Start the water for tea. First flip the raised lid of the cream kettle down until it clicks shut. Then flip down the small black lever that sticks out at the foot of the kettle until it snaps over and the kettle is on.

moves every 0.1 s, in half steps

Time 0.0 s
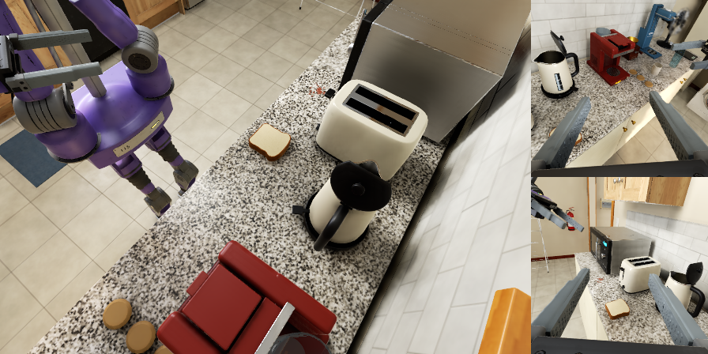C560 R435573351588513546546500411080e343574419 L467569405511543410406474476080e365576450

R500500500500500500460
R517506494497502505460
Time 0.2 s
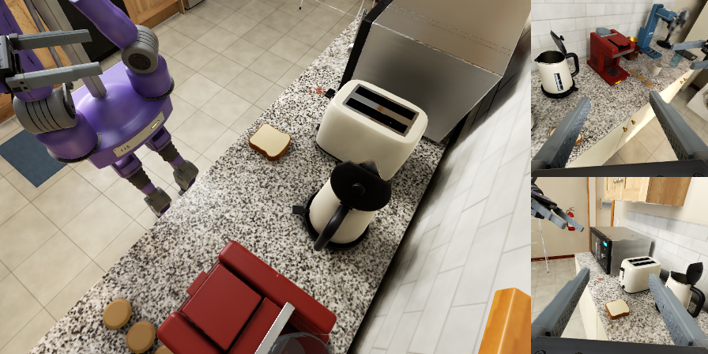C560 R435573350588513545546500411073e343574419 L467569405511543410406474476080e365576450

R543518481491506513460
R567528471486510520460
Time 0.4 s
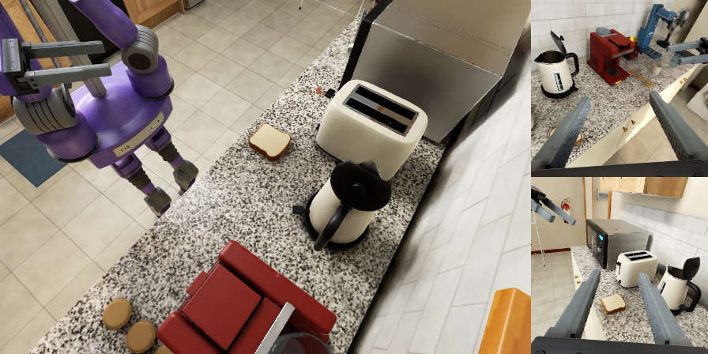C560 R441575348588520542543499410044e342573416 L467569405511543410406474476080e365576450

R582534463484514527460
R589536459483516529463
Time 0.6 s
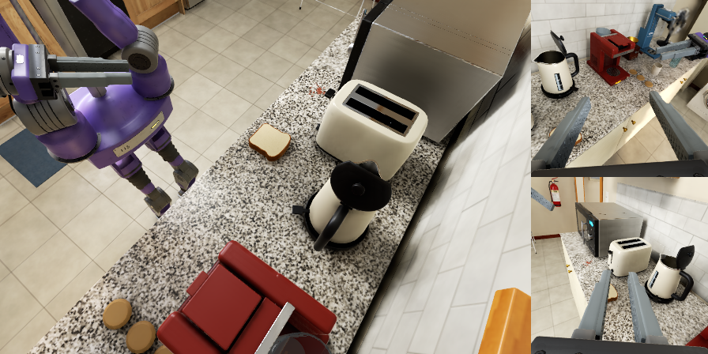C560 R451579344588532536539498408015e341571410 L467569405511543410406474476080e365576450

R591536459480516528500
R591536459480516528500
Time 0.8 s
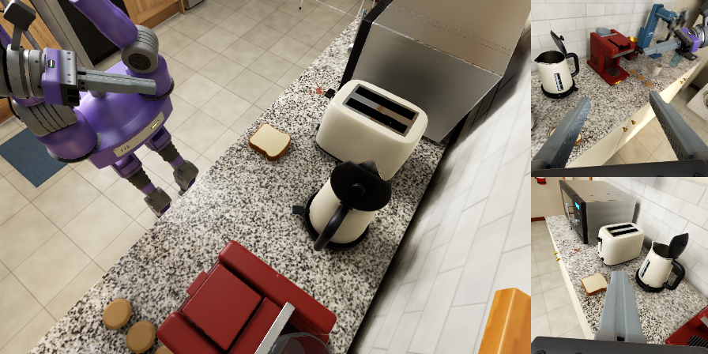C560 R461583340585543529534495406000e342570403 L467569405511543410406474476080e365576450

R588536457480516528500
R590536457480516526500
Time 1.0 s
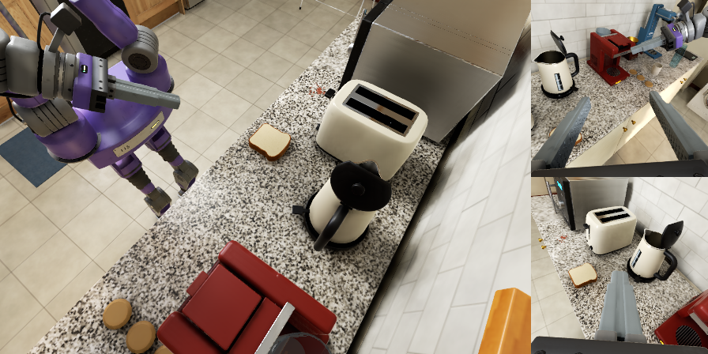C560 R471587335582554520530491405000e345569395 L467569405511543410406474476080e365576450

R592534456481518521500
R594532456483518513500
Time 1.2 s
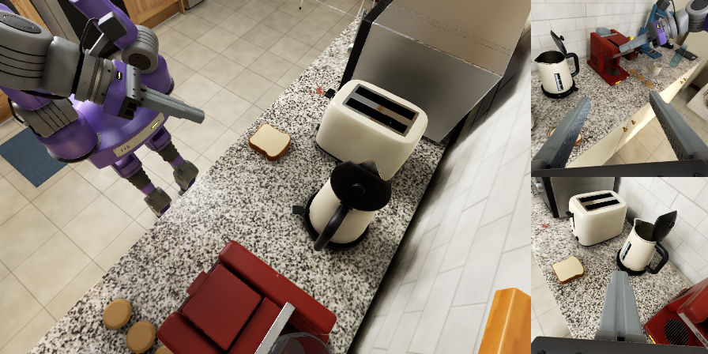C560 R481591330579561511524486404000e351568389 L467569405511543410406474476080e365576450

R596532455484516504500
R596532455486516501500
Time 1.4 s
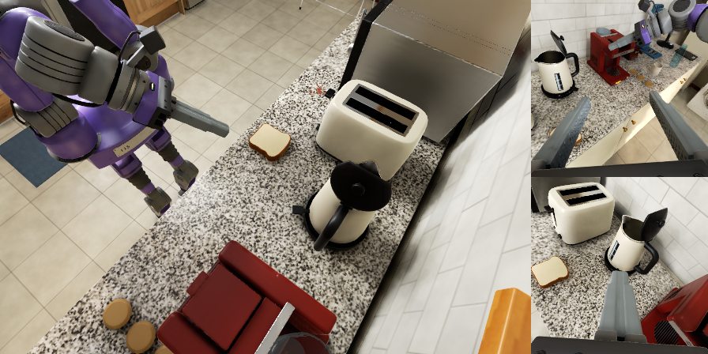C560 R492595326578562504519481404000e357569383 L467569405511543410406474476080e365576450

R598532457486516501500
R598530457484518500500
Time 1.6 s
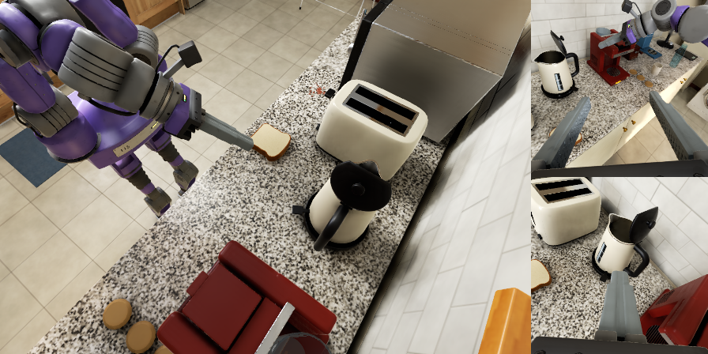C560 R503598321578562495514476404000e364570379 L467569405511543410406474476080e365576450

R598530457484518500500
R597528457485516500500
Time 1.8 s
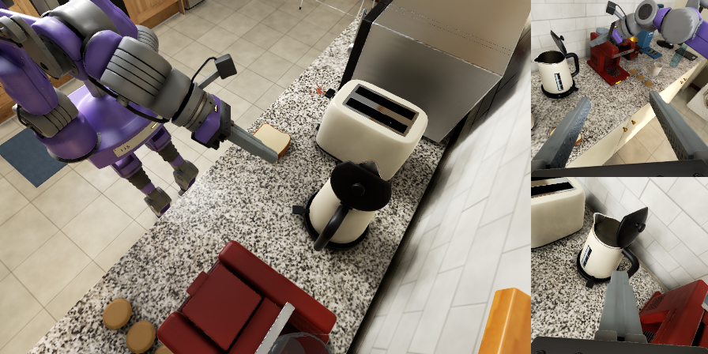C560 R513601317577562487508470405000e372573375 L467569405511543410406474476080e365576450

R593526460488514501500
R590524465488512501500
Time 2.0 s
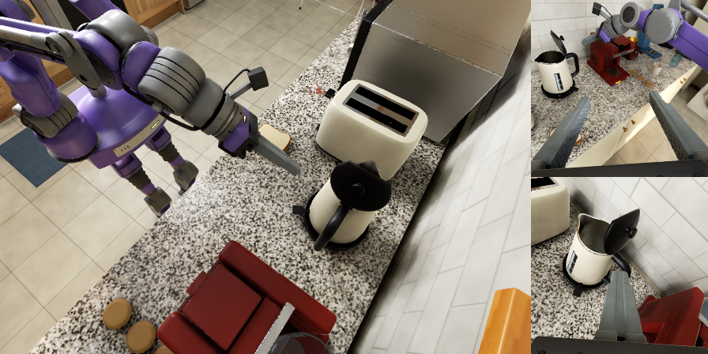C560 R524604312576562480503466406000e382577371 L467569405511543410406474476080e365576450

R591522467490510500500
R582518471492508502500
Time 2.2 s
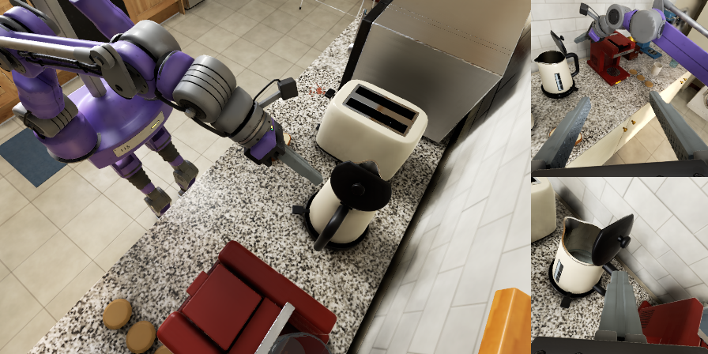C560 R534606309575561476500463407000e392583368 L467569405511543410406474476080e365576450

R567514479494506501500
R540508486496504501500
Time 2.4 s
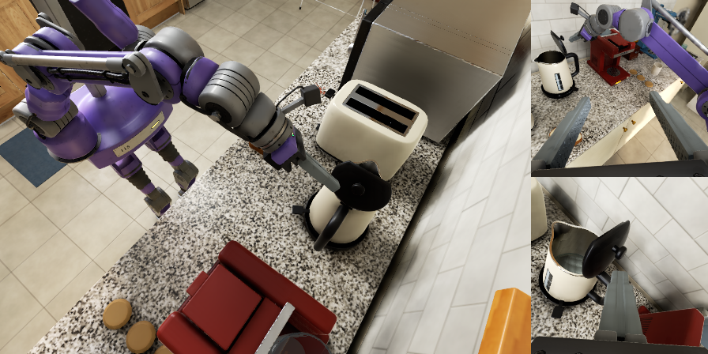C560 R540608307574561473499461408000e401591365 L467569405511543410406474476080e365576450

R515504494
hold
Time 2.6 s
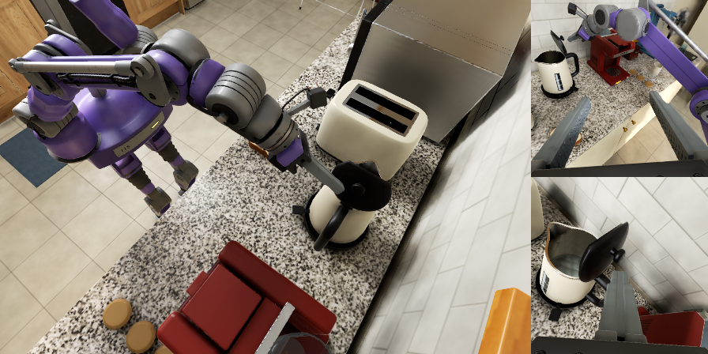C560 R541608307574561473499461408000e404593364 L467569405511543410406474476080e365576450

hold
R501500504
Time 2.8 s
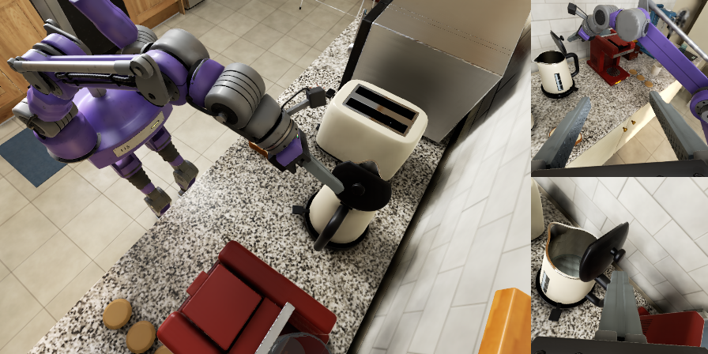C560 R541608307574561473499461408000e403593364 L467569405511543410406474476080e365576450

R510504516
R518508531
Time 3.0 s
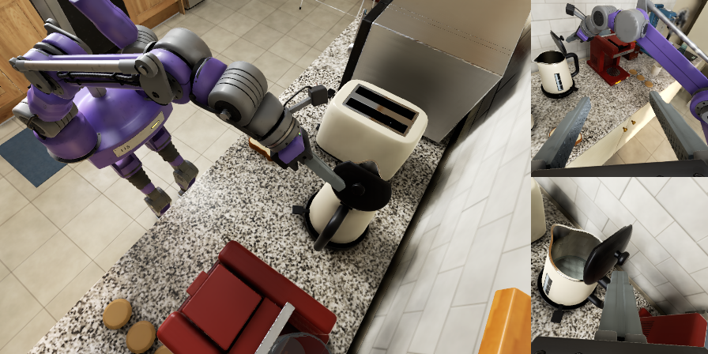C560 R542609309574561473499461408000e404593364 L467569404511543410406474476080e365576450

R527512543
R532516548500498498500
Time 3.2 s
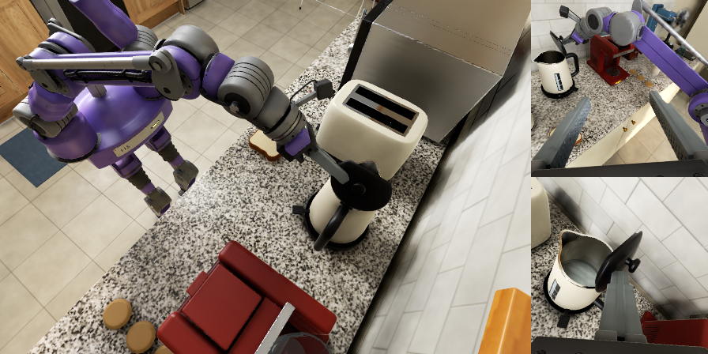C560 R546610314574561473499461408000e405594366 L467569405511543410406474476080e365576450

R536520547
R536522545500498500500
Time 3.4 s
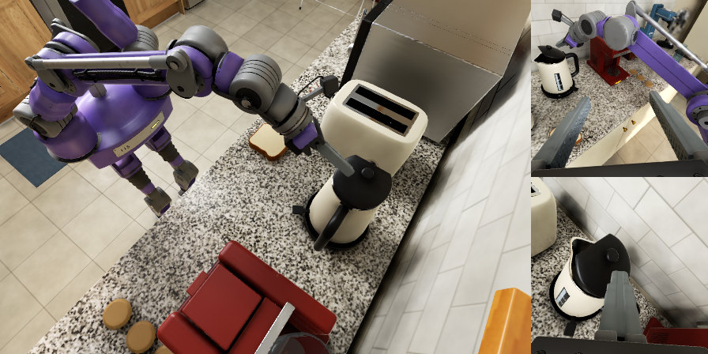C560 R550612320575561473499461408000e407595368 L467569405511543410406474476080e365576450

R532532539500498500500
R527542533
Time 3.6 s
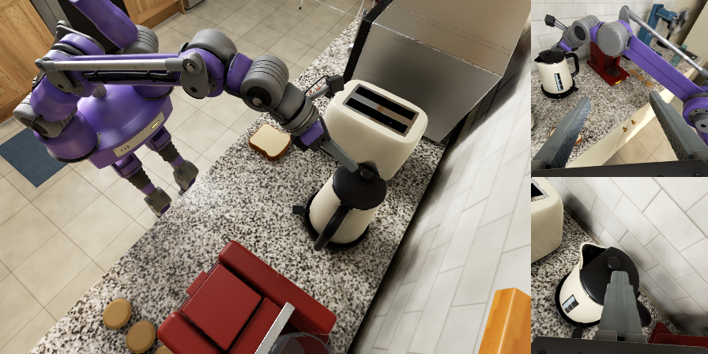C560 R553616324575561474500461408000e409596369 L467569405511543410406474476080e365576450

R516542521500498500500
R508538515500498500500
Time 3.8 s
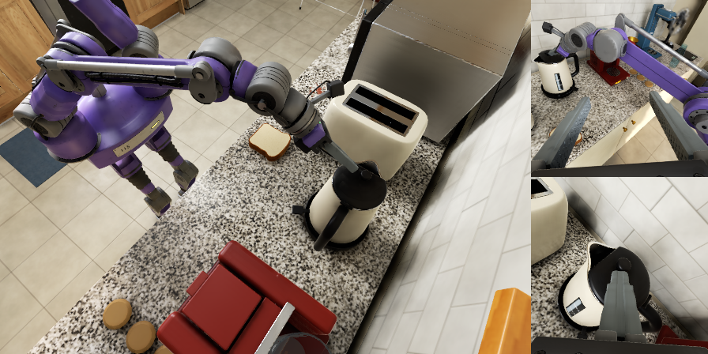C560 R554621326575560474500460408000e409596370 L467569405511543410406474476080e365576450

R504530509
R503522505
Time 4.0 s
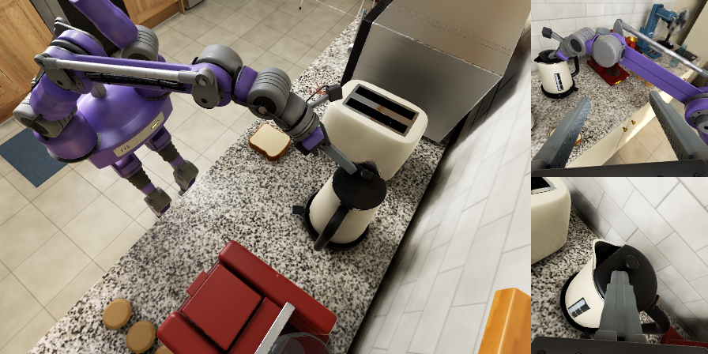C560 R555624327576560474501460408000e408595370 L467569405511543410406474476080e365576450

hold
hold
hold
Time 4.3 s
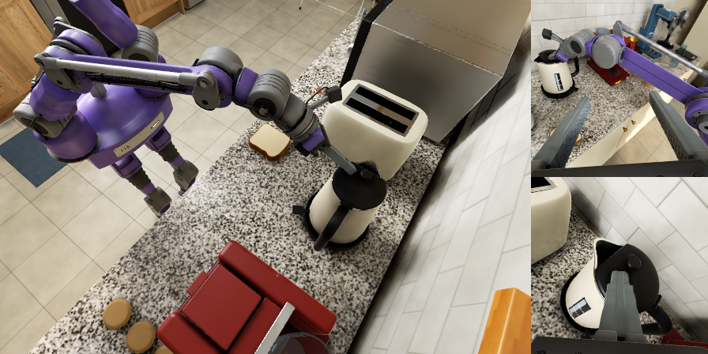C560 R555625327576560474500460408000e408595370 L467569405511543410406474476080e365576450

R482488502
R462474505
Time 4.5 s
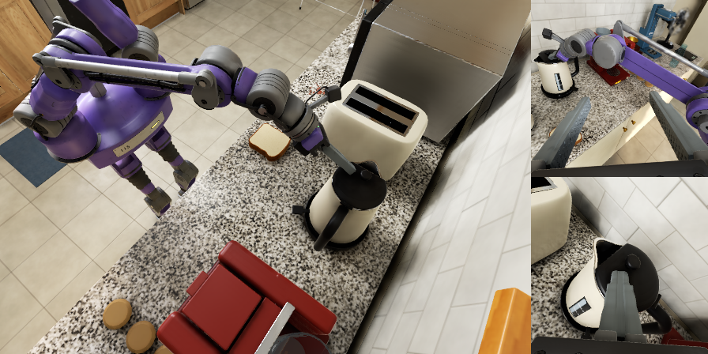C560 R554624327576560474501460408000e407594371 L467569404511543410406474476080e365576450

R437478497
R420496485
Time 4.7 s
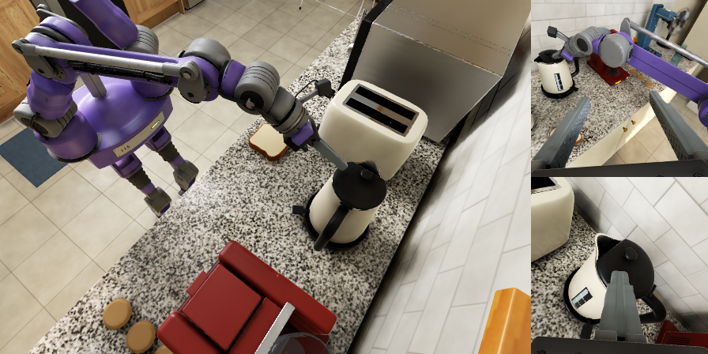C560 R547621327576560474501460408000e400588372 L467569405511543410406474476080e365576450

R414520476500500502500
R419542475
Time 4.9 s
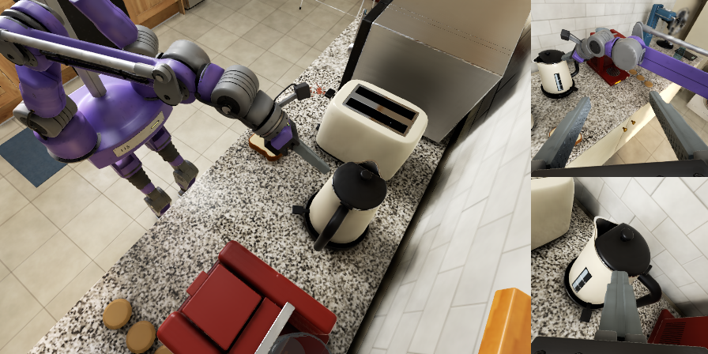C560 R538623324575560474501460408000e392582373 L467569405511543410406474476080e365576450

R446570483500502502500
R475590490501502504500
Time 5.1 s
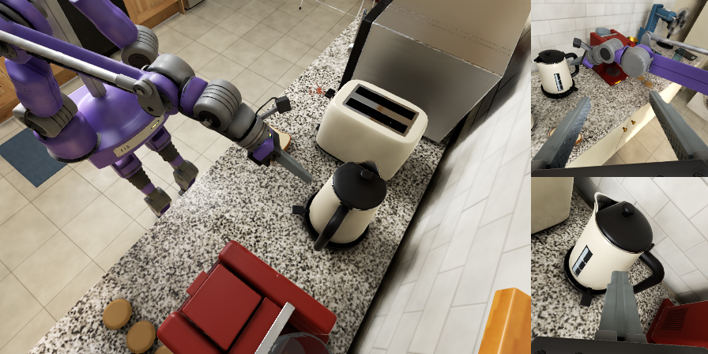C560 R531630322575561474500460408000e387579373 L467569405511543410406474476080e365576450

R495600495501502504500
R503604497501502504500
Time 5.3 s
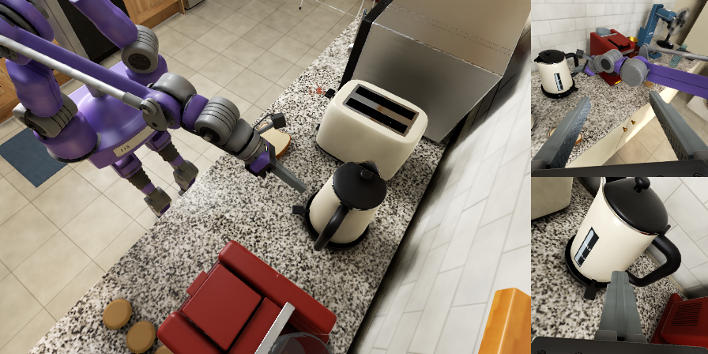C560 R530641321574561474500460408000e388580372 L467569405511543410406474476080e365576450

R506602499
R506594500501502504500
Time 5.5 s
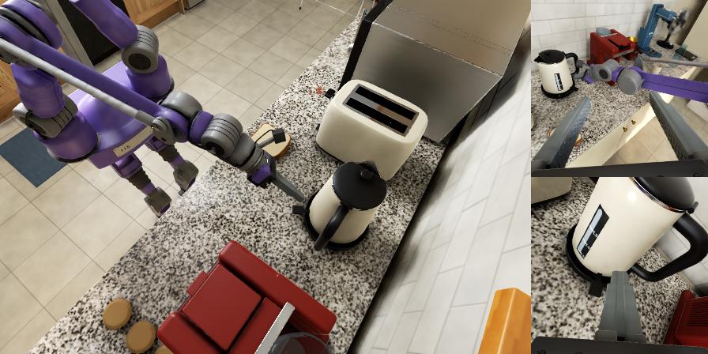C560 R531653321574562473500461408000e392582371 L467569405511543410406474476080e365576450

R506574500
R504550499
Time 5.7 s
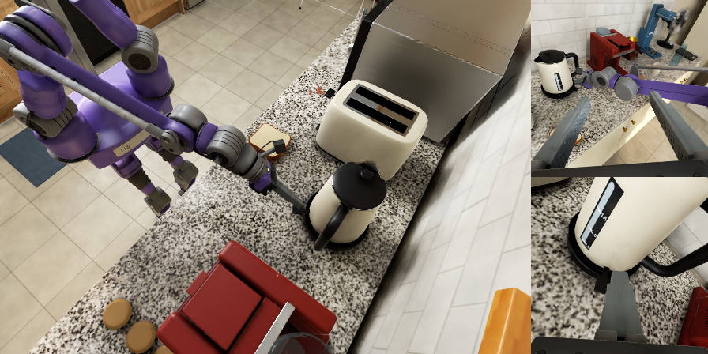C560 R531661321573563473500461408000e395585370 L467569405511543410406474476080e365576450

R502524500
R500506500
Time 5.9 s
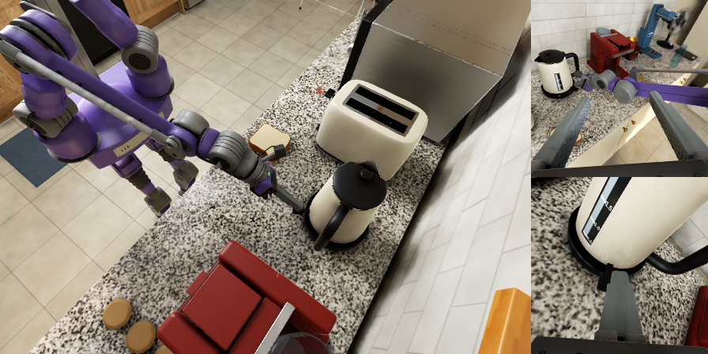C560 R532664321573563473500461408000e396586370 L467569405511543410406474476080e365576450

hold
hold
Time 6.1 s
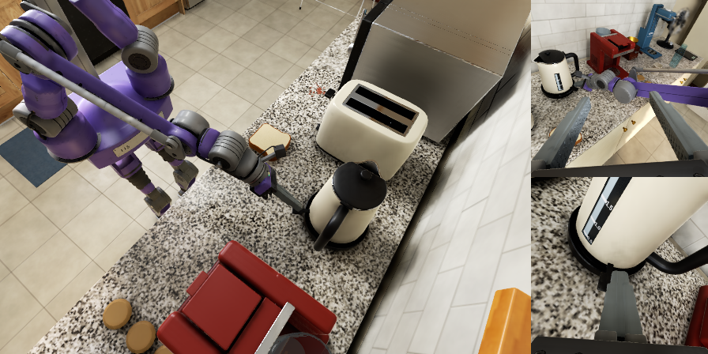C560 R532664321573563473500461408000e396586370 L467569405511543410406474476080e365576450

R500514500
R502528500
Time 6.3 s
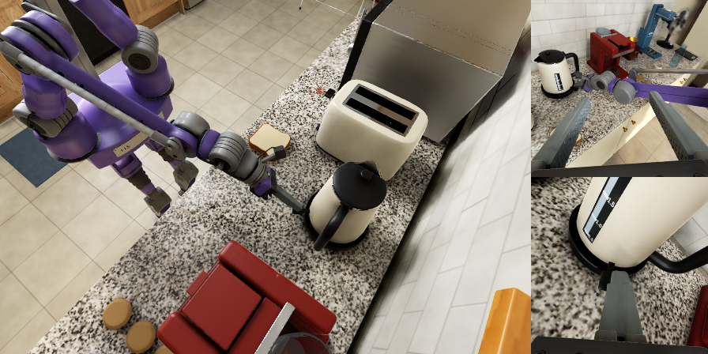C560 R532666321573563473500461408000e397586369 L467569405511543410406474476080e365576450

R502528500
R500522500
